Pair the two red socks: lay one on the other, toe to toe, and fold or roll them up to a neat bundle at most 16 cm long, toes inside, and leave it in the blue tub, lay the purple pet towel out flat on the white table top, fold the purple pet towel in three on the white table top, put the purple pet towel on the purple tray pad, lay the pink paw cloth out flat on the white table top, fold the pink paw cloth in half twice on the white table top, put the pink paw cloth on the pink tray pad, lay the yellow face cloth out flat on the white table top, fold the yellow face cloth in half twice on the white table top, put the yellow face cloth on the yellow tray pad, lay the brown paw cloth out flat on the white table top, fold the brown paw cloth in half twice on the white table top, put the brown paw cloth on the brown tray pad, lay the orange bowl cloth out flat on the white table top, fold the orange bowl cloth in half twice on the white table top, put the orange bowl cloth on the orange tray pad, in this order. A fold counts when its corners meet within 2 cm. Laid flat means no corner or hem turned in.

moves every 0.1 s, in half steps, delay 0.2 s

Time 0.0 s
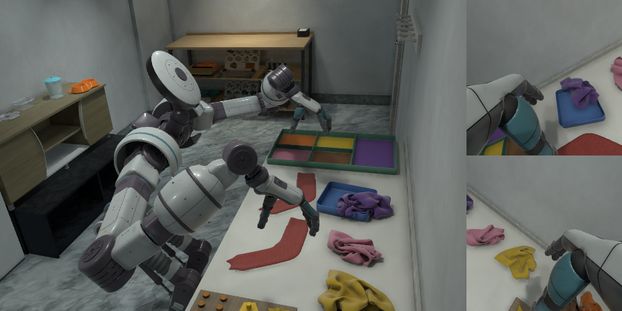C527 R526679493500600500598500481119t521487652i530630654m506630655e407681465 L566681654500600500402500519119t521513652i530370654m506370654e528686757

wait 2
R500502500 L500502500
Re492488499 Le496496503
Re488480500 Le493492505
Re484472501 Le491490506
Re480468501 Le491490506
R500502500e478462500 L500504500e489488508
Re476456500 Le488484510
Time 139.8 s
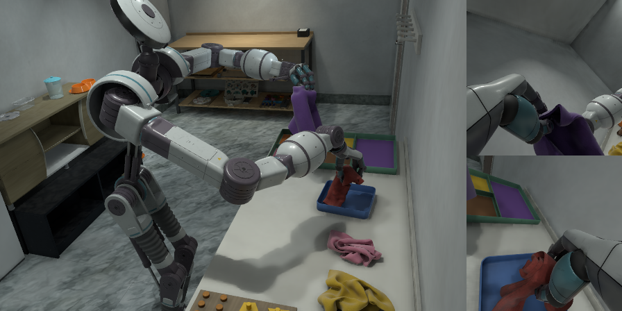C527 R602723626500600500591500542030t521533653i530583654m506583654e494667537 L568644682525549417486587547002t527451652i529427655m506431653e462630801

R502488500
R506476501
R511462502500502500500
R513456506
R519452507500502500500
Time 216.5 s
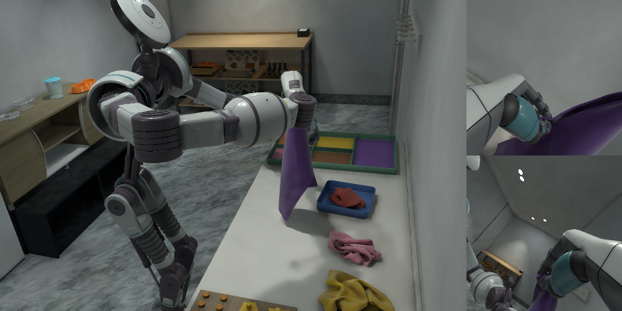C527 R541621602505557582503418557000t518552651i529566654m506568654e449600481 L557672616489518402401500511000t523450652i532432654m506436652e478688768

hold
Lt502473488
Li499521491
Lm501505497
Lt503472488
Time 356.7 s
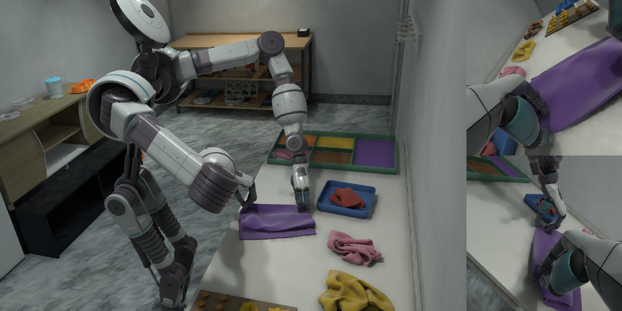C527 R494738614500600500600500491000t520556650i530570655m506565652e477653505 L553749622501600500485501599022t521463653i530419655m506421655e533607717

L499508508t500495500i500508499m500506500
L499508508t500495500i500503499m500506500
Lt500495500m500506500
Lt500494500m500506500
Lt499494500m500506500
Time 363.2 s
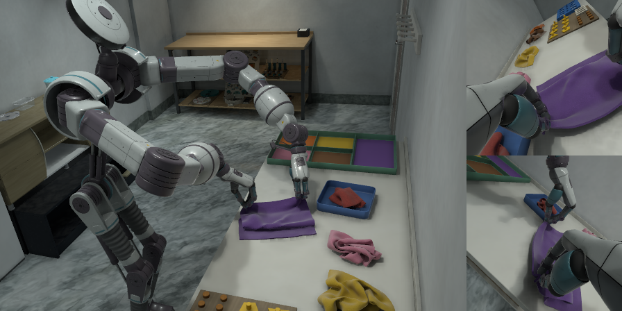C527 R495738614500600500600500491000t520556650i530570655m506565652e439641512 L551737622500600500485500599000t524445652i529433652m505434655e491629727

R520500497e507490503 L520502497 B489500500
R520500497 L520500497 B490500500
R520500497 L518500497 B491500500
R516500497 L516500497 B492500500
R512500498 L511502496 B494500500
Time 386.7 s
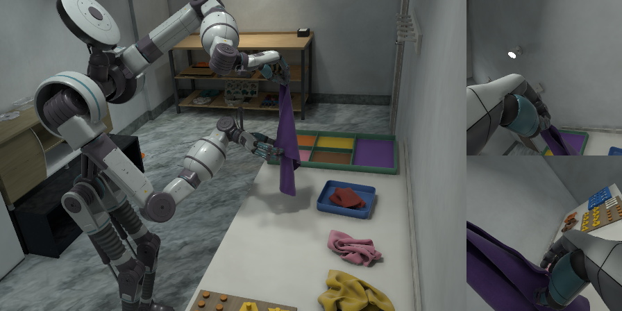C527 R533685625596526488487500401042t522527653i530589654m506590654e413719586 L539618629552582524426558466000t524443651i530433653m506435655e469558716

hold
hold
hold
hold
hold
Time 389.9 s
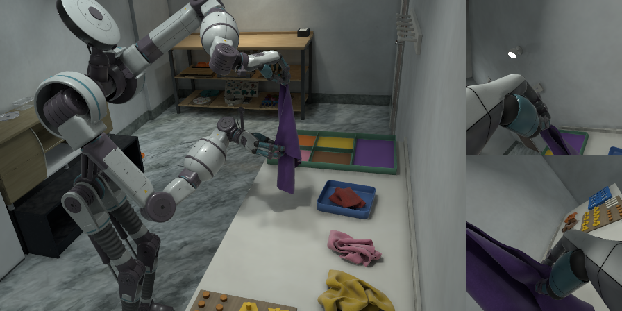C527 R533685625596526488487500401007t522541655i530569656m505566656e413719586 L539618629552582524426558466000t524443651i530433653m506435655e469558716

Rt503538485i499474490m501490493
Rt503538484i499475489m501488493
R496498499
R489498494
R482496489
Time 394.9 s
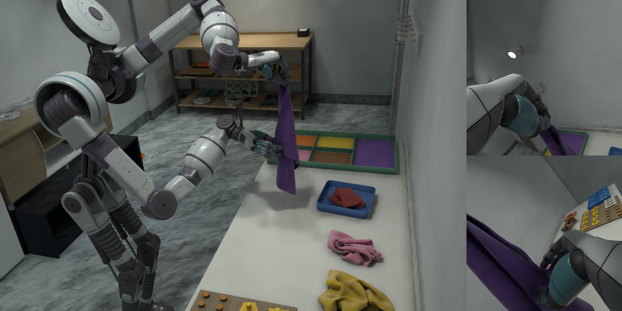C527 R532684630596526488487500401038t521528653i530587654m505587655e413719590 L539618629552582524426558466000t524443651i530433653m506435655e469558716

hold
hold
hold
hold
hold
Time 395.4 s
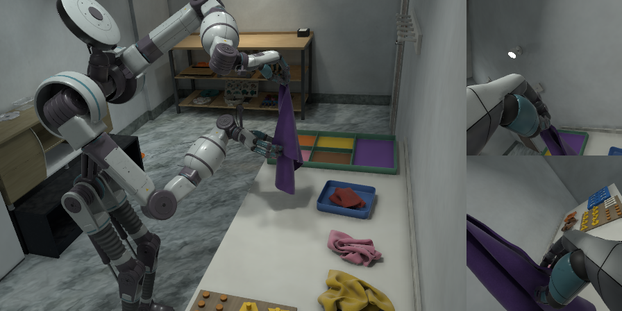C527 R532684630596526488487500401037t522530653i530586654m505587655e413719590 L539618629552582524426558466000t524443651i530433653m506435655e469558716

hold
hold
hold
hold
hold
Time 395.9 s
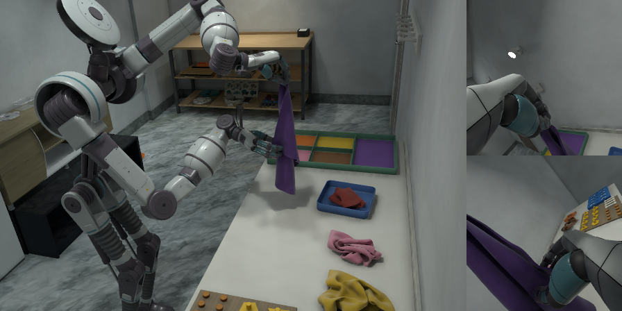C527 R532684630596526488487500401036t522530653i530586654m505587655e413719590 L539618629552582524426558466000t524443651i530433653m506435655e469558716

hold
hold
hold
hold
hold
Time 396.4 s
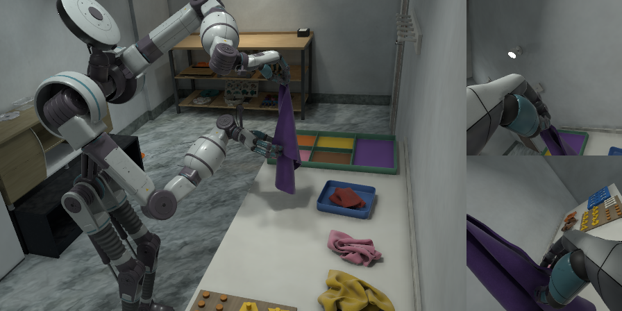C527 R532684630596526488487500401036t522530653i530586654m505587655e413719590 L539618629552582524426558466000t524443651i530433653m506435655e469558716

hold
hold
hold
hold
hold
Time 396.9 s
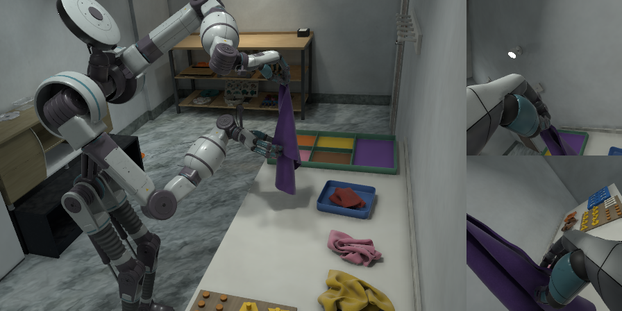C527 R532684630596526488487500401036t522530653i530586654m505587655e413719590 L539618629552582524426558466000t524443651i530433653m506435655e469558716

hold
hold
hold
hold
hold
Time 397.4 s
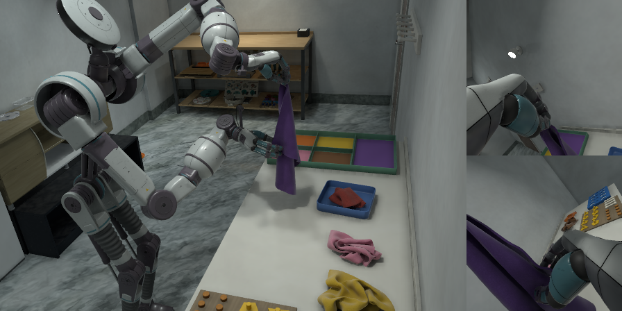C527 R532684630596526488487500401036t522530653i530586654m505587655e413719590 L539618629552582524426558466000t524443651i530433653m506435655e469558716

hold
hold
hold
hold
hold
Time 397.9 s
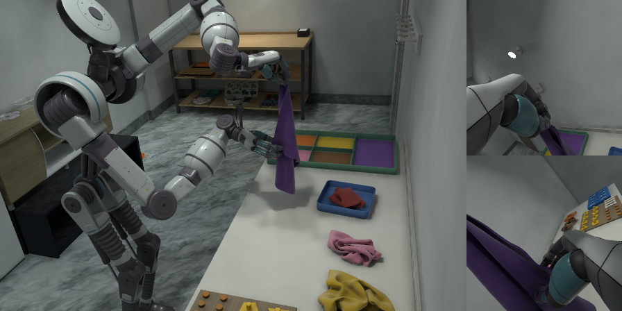C527 R532684630596526488487500401036t522530653i530586654m505587655e413719590 L539618629552582524426558466000t524443651i530433653m506435655e469558716

hold
hold
hold
hold
hold
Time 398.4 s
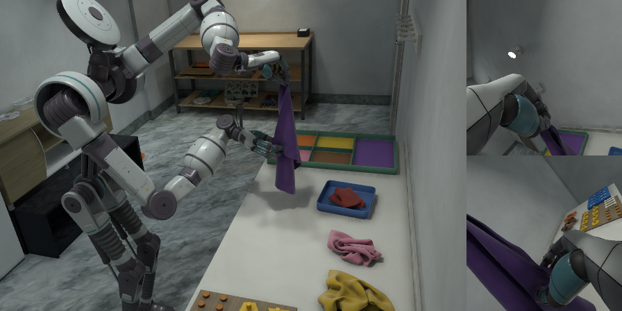C527 R532684630596526488487500401036t522530653i530586654m505587655e413719590 L539618629552582524426558466000t524443651i530433653m506435655e469558716

hold
hold
hold
hold
R494498501
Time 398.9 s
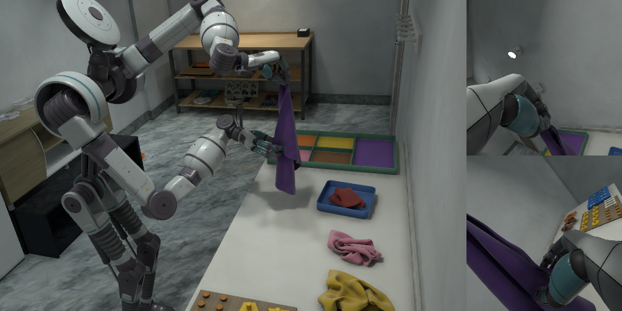C527 R532684630596526488487500401036t522530653i530586654m505587655e413719590 L539618629552582524426558466000t524443651i530433653m506435655e469558716

R490496502t500501500i500499500m500498500
R490496504t500504500i500498500
R493498505t501513497i500492498m500495498
R497500509t502524494i500485496m501492497
R500500510t503529490i500481494m501489496
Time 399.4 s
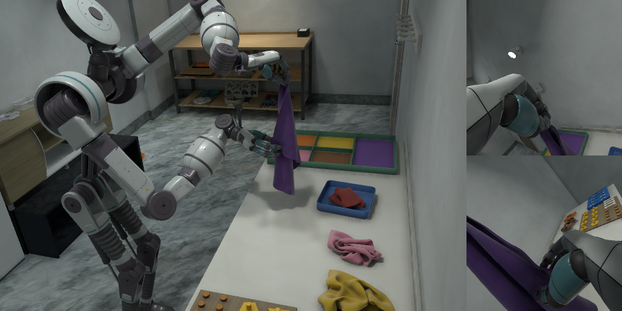C527 R531684630596526488487500401033t522532653i530585654m505585655e413719590 L538618629552582524426558466000t524443651i530433653m506435655e469558716

R502498510t502521493i500486496
R502500510t501515495i500489497m500493499
R502500510t501516494i499488497e507496503
R500500510t501517494i499487496m500494499
R502498510t501518493i499485495m500493498
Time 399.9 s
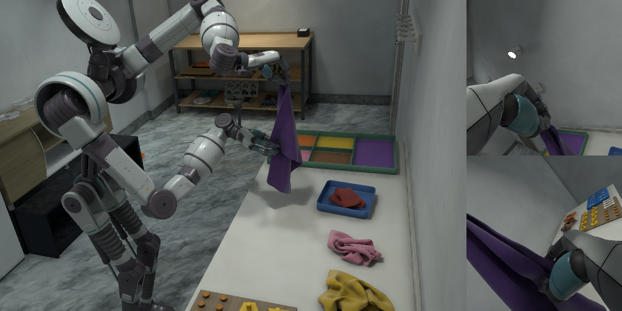C527 R531684633596526488487500401005t524549649i530574652m506576652e413719592 L539618629552582524426558466000t524443651i530433653m506435655e469558716

R502500510t501519493i500485495m500492498
Rt501519492i500484495
Rt501520492m500493498
Rt501521491i500483494m500492497
hold
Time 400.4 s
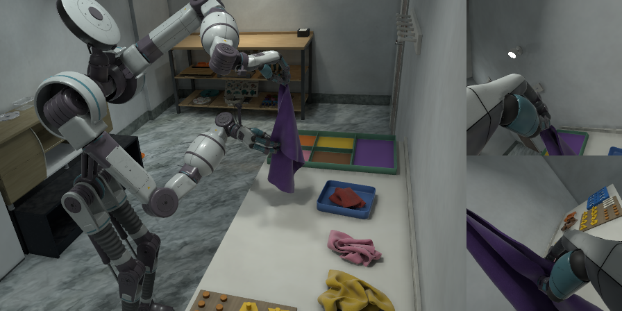C527 R531684635596526488487500401004t524549650i529573653m506573653e414719593 L539618629552582524426558466000t524443651i530433653m506435655e469558716

Rt501522491i500483494m501492497
hold
Ri499483494
Rt501523491i499482494m500492497
Ri499482493
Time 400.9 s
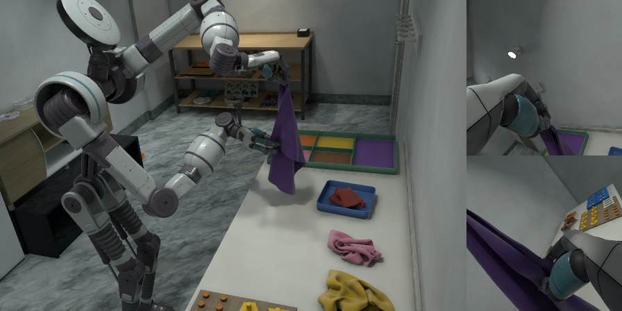C527 R531684635596526488487500401004t524548651i530573653m506572653e414719593 L539618629552582524426558466000t524443651i530433653m506435655e469558716

R497500496
R492498491t501525490i500481493m501491497
R487496486
R482494479m501491496
R479492473496498501500t501526489m500490496
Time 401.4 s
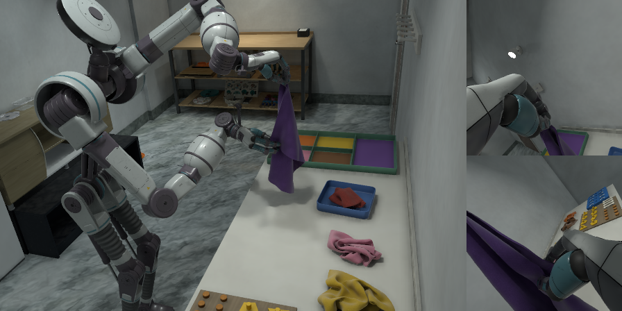C527 R530684634596526488487500401003t524548651i530572654m506571654e413719592 L539618629552582524426558466000t524443651i530433653m506435655e469558716

R478490467490496504500i499480492e490502455
R477488463485494507500
R479486463481492509500
R480488465481490509500
R482488467481490509500e493492438
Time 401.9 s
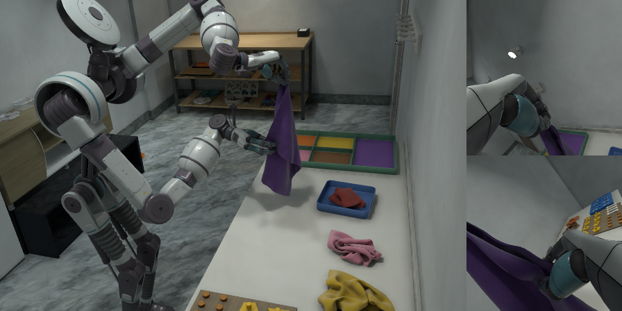C527 R524681626595528489491492401003t525548652i531572654m506571654e410720580 L539617629552582524426558466000t524443651i530433653m506435655e469558716

R485488472483492507500
R490490477485494505500t500527489
R493494485490496504500
hold
hold
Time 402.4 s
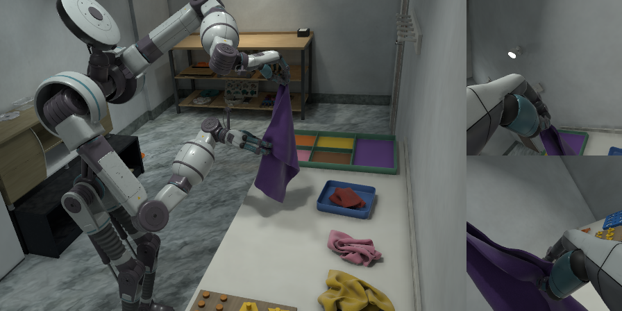C527 R520679618594533491499477403003t525548652i532572654m506570654e408719568 L538618629552582524426558466000t524443651i530433653m506435655e469558716

hold
R500498500
hold
hold
hold
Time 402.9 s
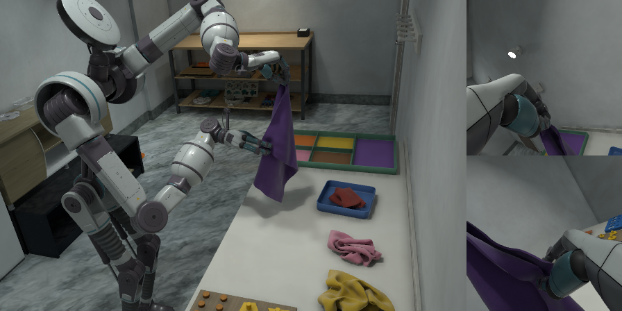C527 R520678618594534491500476403003t525548652i532572655m506570654e408719568 L539618629552582524426558466000t524443651i530433653m506435655e469558716

hold
hold
hold
hold
hold
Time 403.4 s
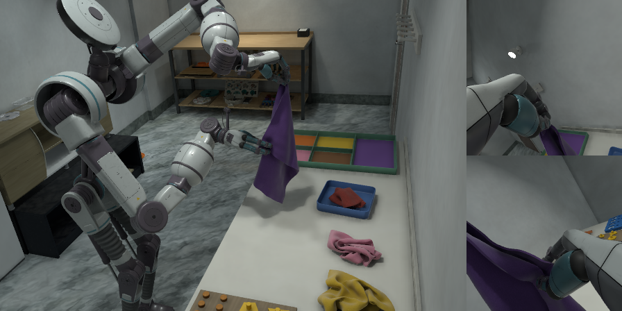C527 R520678618594534491500476403003t525548652i532572655m506570654e408719568 L539618629552582524426558466000t524443651i530433653m506435655e469558716

hold
hold
hold
hold
hold
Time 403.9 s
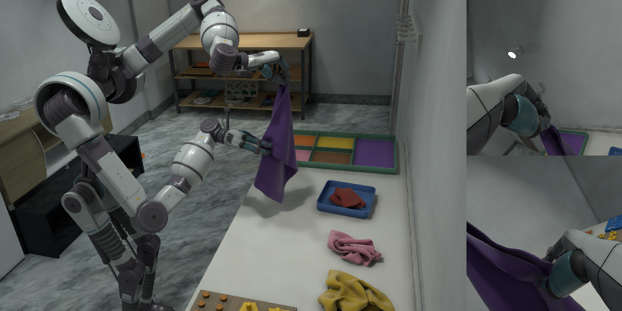C527 R520678618594534491500476403003t525548652i532572655m506570654e408719568 L539618629552582524426558466000t524443651i530433653m506435655e469558716

hold
hold
hold
hold
hold
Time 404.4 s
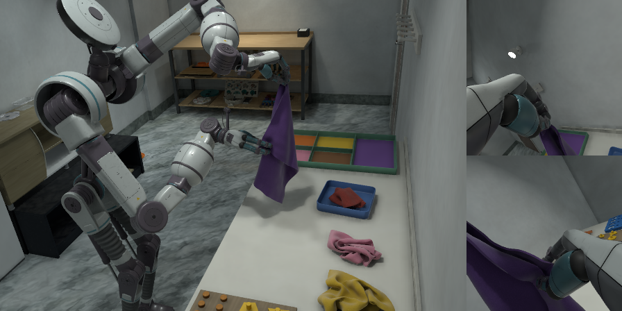C527 R520678618594534491500476403003t525548652i532572655m506570654e408719568 L539618629552582524426558466000t524443651i530433653m506435655e469558716

R503502495
R506502489502500498500
R507502481503502495500
R508504478503502495500
R510504476503502495500m501490495
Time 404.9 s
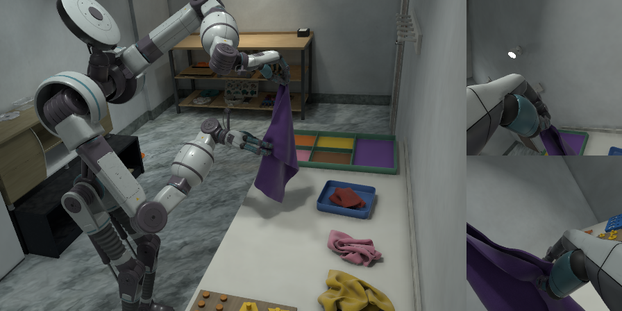C527 R521678616594532491499477403003t525548652i532572655m506570654e407719567 L539618629552582524426558466000t524443651i530433653m506435655e469558716

R510504476503502495500e495496483
R509504480503500495500
R506502487
R503504491
hold
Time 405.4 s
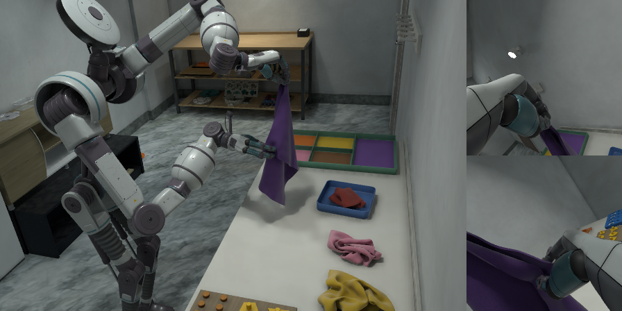C527 R524679611595529492497480402003t525548652i532572655m506570654e406718564 L539618629552582524426558466000t524443651i530433653m506435655e469558716

R500500500
hold
hold
hold
R499500496
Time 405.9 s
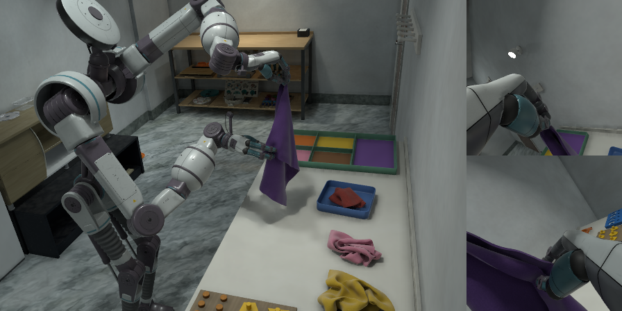C527 R524679610595529492498480402003t525548652i532572655m506570654e406718563 L539618629552582524426558466000t524443651i530433653m506436655e469558716

R498500490t499517493i498487495m500495497
R500498488t497500499i498500498m500505499
R500498488t496487501i498509500m500511500
R498498490t496485501i499510500m500511500
R499498492t497485502i500509501m500509501
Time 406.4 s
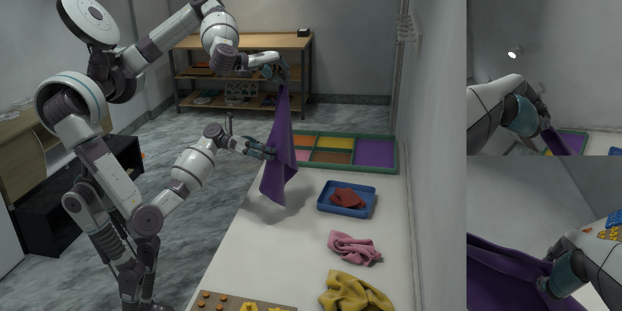C527 R524679608595529492498480402010t524545652i530575654m506576654e405718562 L539618629552582524426558466000t524443651i530433653m506436655e469558716

Rt499493501i500504501m500503501
Rt500499500i500501500
Ri500499500m500499500
hold
Rt500501500
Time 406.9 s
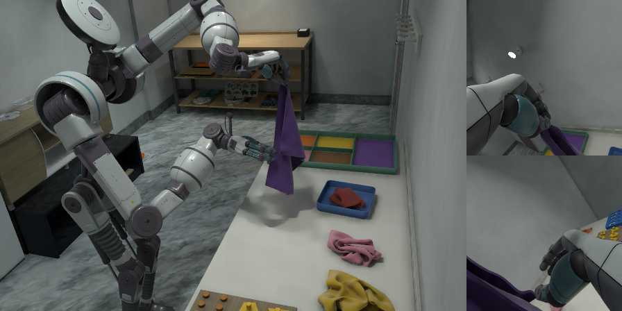C527 R524679607595529492498480402030t521532653i530583655m506583655e405718561 L539618629552582524426558466000t524443651i530433653m506436655e469558716

hold
hold
hold
hold
hold
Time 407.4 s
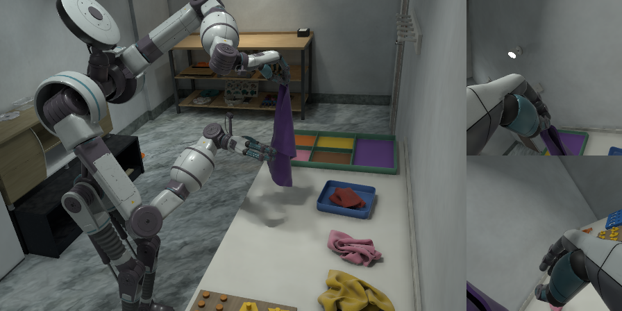C527 R523679607595529492498480402029t521533653i530583655m506583655e405718561 L539618629552582524426558466000t524443651i530433653m506436655e469558716

hold
hold
hold
hold
hold
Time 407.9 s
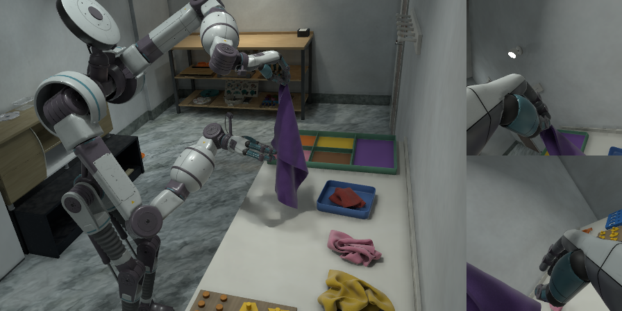C527 R524679607595529492498480402029t521533653i530583655m506583655e405718561 L539618629552582524426558466000t524443651i530433653m506436655e469558716

hold
hold
hold
hold
hold
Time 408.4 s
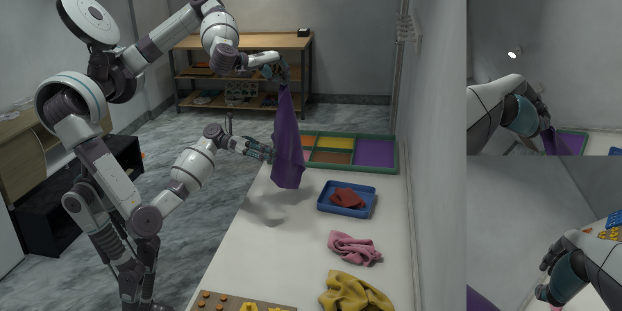C527 R524679607595529492498480402029t521533653i530583655m506583655e405718561 L539618629552582524426558466000t524443651i530433653m506436655e469558716

hold
hold
hold
hold
hold
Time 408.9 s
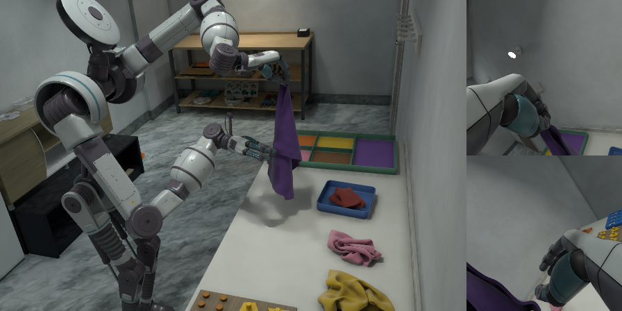C527 R524679607595529492498480402029t521533653i530583655m506583655e405718561 L539618629552582524426558466000t524443651i530433653m506436655e469558716

hold
hold
hold
hold
hold
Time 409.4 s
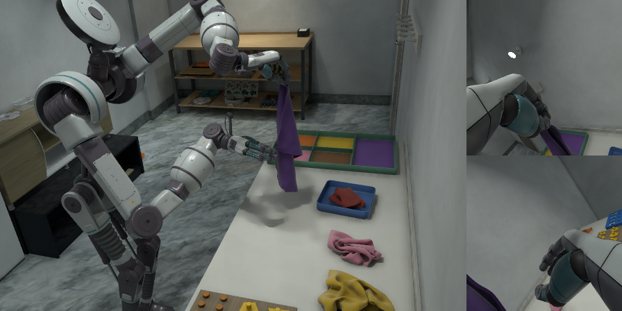C527 R524679607595529492498480402029t521533653i530583655m506583655e405718561 L539618629552582524426558466000t524443651i530433653m506436655e469558716

hold
hold
hold
hold
hold
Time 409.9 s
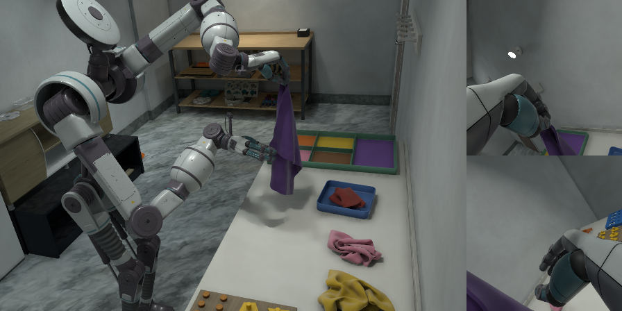C527 R524679607595529492498480402029t521533653i530583655m506583655e405718561 L539618629552582524426558466000t524443651i530433653m506436655e469558716

hold
hold
hold
hold
hold
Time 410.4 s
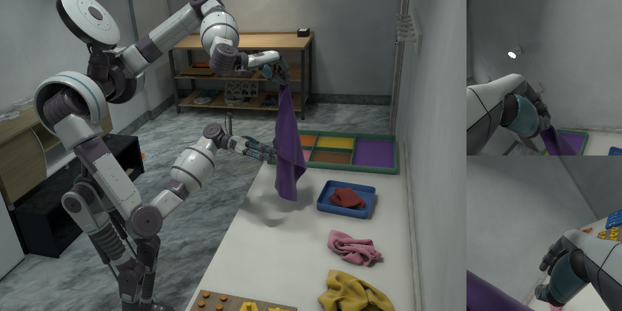C527 R524679607595529492498480402029t521533653i530583655m506583655e405718561 L539618629552582524426558466000t524443651i530433653m506436655e469558716

hold
hold
hold
hold
hold
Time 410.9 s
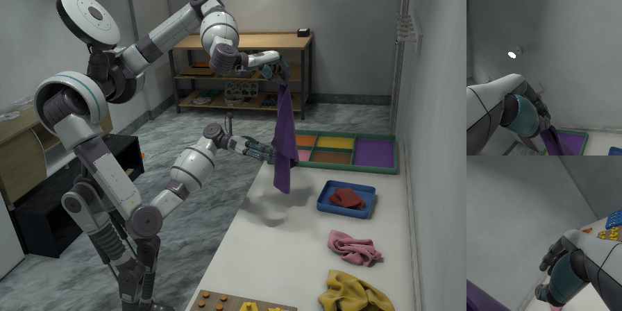C527 R524679607595529492498480402029t521533653i530583655m506583655e405718561 L539618629552582524426558466000t524443651i530433653m506436655e469558716

hold
hold
hold
hold
hold
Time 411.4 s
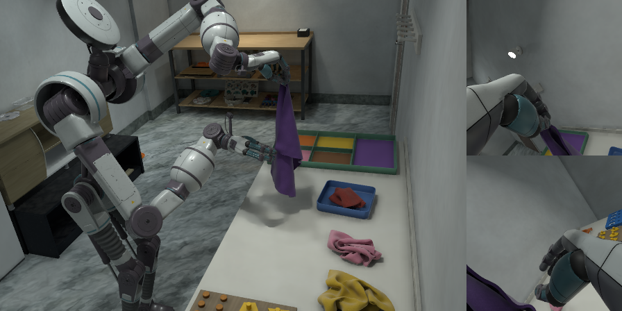C527 R524679607595529492498480402029t521533653i530583655m506583655e405718561 L539618629552582524426558466000t524443651i530433653m506436655e469558716

hold
hold
hold
hold
hold
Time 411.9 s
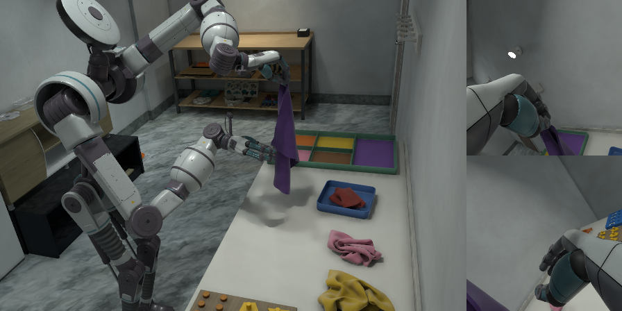C527 R524679607595529492498480402029t521533653i530583655m506583655e405718561 L539618629552582524426558466000t524443651i530433653m506436655e469558716

hold
hold
hold
hold
hold
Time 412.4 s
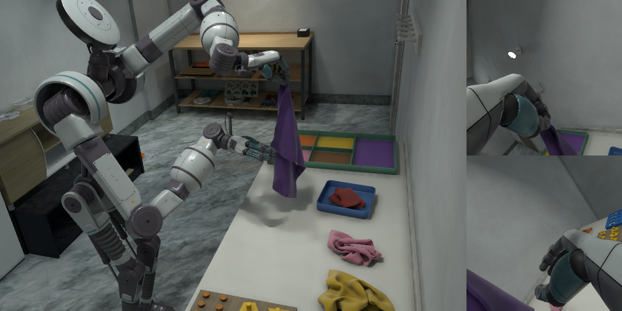C527 R524679607595529492498480402029t521533653i530583655m506583655e405718561 L539618629552582524426558466000t524443651i530433653m506436655e469558716

hold
hold
hold
hold
hold
